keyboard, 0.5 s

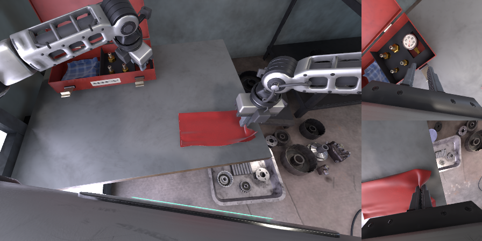R 203 485 273, -5 100 1, 100 5 5, 4. L -137 401 448, -6 93 37, 74 29 -60, 30. Base. Head 8 60. Camera 499, 0 87 50, 100 0 0

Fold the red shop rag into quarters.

R> a12 r37 w1 l6 x4
